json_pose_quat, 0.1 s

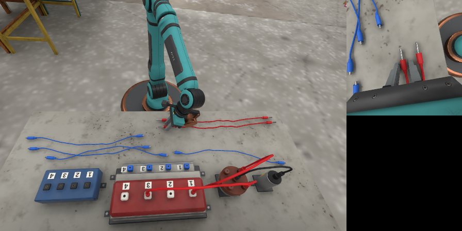R 502 -134 15, -15 -40 -91, -94 35 0, 24. Base. Camera 892 -355 720, -50 32 -81, 44 89 8
{"arm": {"position": [0.502, -0.134, 0.015], "rotation": [0.179, 0.558, -0.801, 0.123], "gripper": 0.024}, "base": [0.000, 0.000, 0.000]}

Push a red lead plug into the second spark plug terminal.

{"arm": {"position": [0.502, -0.134, 0.016], "rotation": [0.176, 0.558, -0.802, 0.120], "gripper": 0.000}}
